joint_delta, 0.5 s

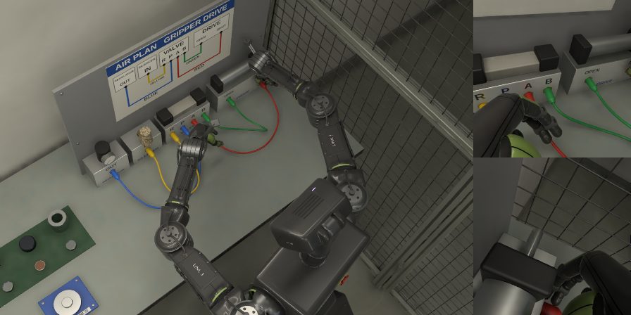R joints 85 45 -104 38 75 -75 111, 584 -570 63, 22 14 -97, -30 -93 -20, 16, tips 15 31 124, 23 63 125, 6 63 125, -10 41 64, -22 39 58. L joints 77 -7 -83 55 77 -46 60, 531 -246 123, -34 -56 -76, -93 30 20, 30, tips 15 -24 124, 24 -69 126, 6 -70 125, -10 -40 66, -21 -39 59. Torso joints 463. Base. Camera -80 567 1856, 26 -41 -88, -77 -63 6

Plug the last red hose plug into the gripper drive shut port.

R509570493639472487572503t500498500i500501500m500501500r500499502l500500502 L500501500500501500499501t500500500i499500500r500500500l500500499 B500500500
